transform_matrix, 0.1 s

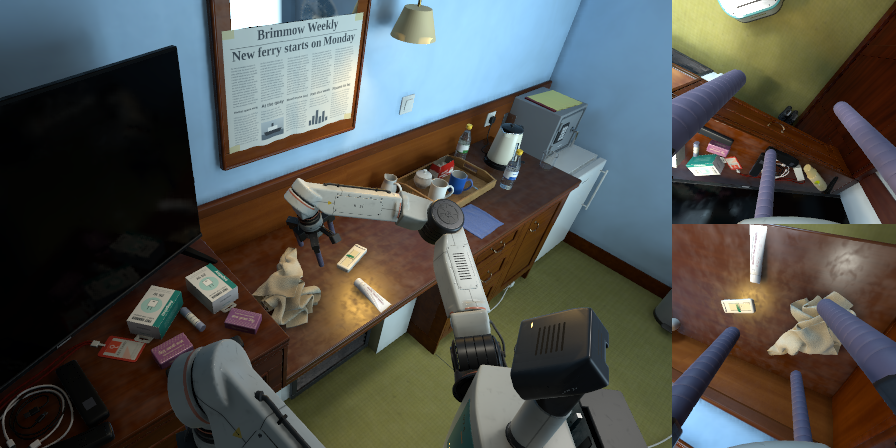R 498 -595 291, -20 -26 -95, -25 95 -20, 103. L 573 146 482, 0 0 -100, 0 100 0, 116. Camera 453 425 1205, 0 -78 -62, -99 -7 9
right matrix: -0.946 -0.252 -0.202 0.498 -0.198 0.946 -0.257 -0.595 0.256 -0.203 -0.945 0.291; gripper: 0.103
left matrix: -1.000 0.000 -0.002 0.573 0.000 1.000 0.001 0.146 0.002 0.001 -1.000 0.482; gripper: 0.116

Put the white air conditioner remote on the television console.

right matrix: -0.921 -0.312 -0.232 0.480 -0.230 0.919 -0.321 -0.635 0.314 -0.242 -0.918 0.262
left matrix: -1.000 0.000 0.000 0.573 0.000 1.000 0.001 0.146 0.000 0.001 -1.000 0.482
